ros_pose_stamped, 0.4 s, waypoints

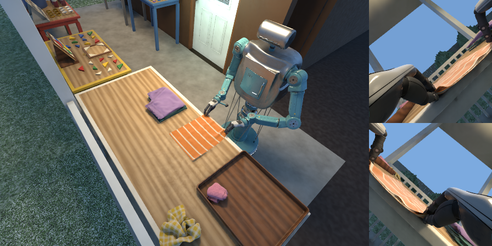R 466 -110 819, 71 12 -70, 69 10 72, 0, tips 14 39 125, 22 50 126, 3 50 126. L 465 116 821, 71 -11 -70, -69 10 -71, 0, tips 15 -37 125, 21 -49 125, 5 -48 126. Base. Camera 1275 599 1970, -40 -49 -77, -80 60 4
right_pose: {position: {x: 0.4664, y: -0.1100, z: 0.8195}, orientation: {x: 0.600, y: 0.699, z: 0.298, w: 0.251}}
right_gripper: {position: 0.0000}
right_thumb: {thumb_x: 0.0138, thumb_y: 0.0388, thumb_z: 0.1252}
right_index: {index_x: 0.0223, index_y: 0.0501, index_z: 0.1256}
right_middle: {middle_x: 0.0031, middle_y: 0.0500, middle_z: 0.1262}
left_pose: {position: {x: 0.4646, y: 0.1156, z: 0.8206}, orientation: {x: -0.602, y: 0.698, z: -0.293, w: 0.253}}
left_gripper: {position: 0.0000}
left_thumb: {thumb_x: 0.0154, thumb_y: -0.0370, thumb_z: 0.1254}
left_index: {index_x: 0.0210, index_y: -0.0490, index_z: 0.1252}
left_middle: {middle_x: 0.0048, middle_y: -0.0483, middle_z: 0.1255}
base: {forward: 0.0000, left: 0.0000, turn_left: 0.000}

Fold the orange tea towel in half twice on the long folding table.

right_pose: {position: {x: 0.4672, y: -0.1104, z: 0.8190}, orientation: {x: 0.599, y: 0.700, z: 0.295, w: 0.254}}
right_thumb: {thumb_x: 0.0175, thumb_y: 0.0659, thumb_z: 0.1136}
right_index: {index_x: 0.0190, index_y: 0.0330, index_z: 0.1179}
right_middle: {middle_x: 0.0048, middle_y: 0.0394, middle_z: 0.1203}
left_pose: {position: {x: 0.4727, y: 0.1137, z: 0.8287}, orientation: {x: -0.601, y: 0.697, z: -0.296, w: 0.256}}
left_gripper: {position: 0.0340}
left_thumb: {thumb_x: 0.0153, thumb_y: -0.0198, thumb_z: 0.1248}
left_index: {index_x: 0.0225, index_y: -0.0724, index_z: 0.1263}
left_middle: {middle_x: 0.0044, middle_y: -0.0732, middle_z: 0.1259}
base: {forward: 0.0004, left: 0.0002, turn_left: 0.000}
